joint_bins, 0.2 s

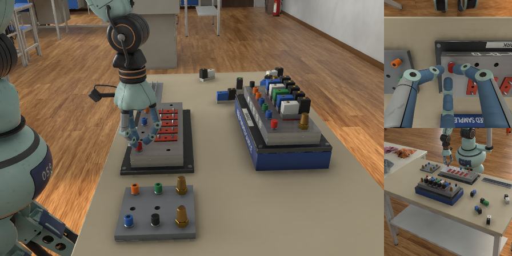R joints 11 10 134 3 28 -70, 311 -64 902, 0 0 -100, 55 84 0, 19, tips 0 -16 146, 16 9 146, -14 9 146. Torso joints 255. Base. Camera 381 -812 1294, 7 89 -44, 100 -9 -2

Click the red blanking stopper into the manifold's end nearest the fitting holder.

142 128 118 131 138 98 48 128 127 128 129 129 128 128 128 128 128 128 128 128
